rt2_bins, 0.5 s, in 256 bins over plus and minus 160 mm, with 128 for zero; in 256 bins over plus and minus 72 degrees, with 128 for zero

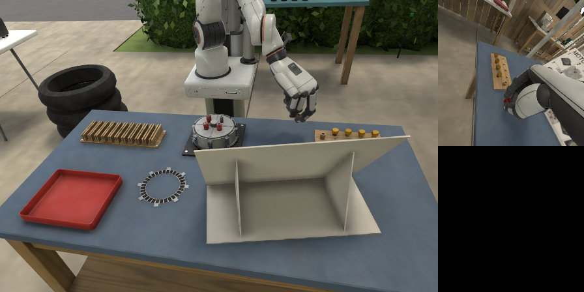R 456 377 77, -1 0 -100, 56 83 0, 7, tips 22 52 177, 34 82 178, 8 79 178, -14 58 81, -31 59 73. Base. Camera 1304 316 636, -75 -19 -64, -19 98 -7

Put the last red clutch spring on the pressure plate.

0 145 44 159 128 128 119 255 128 131 127 127 127 128 128 127 128 127 129 128 128 129 127 128 128 128
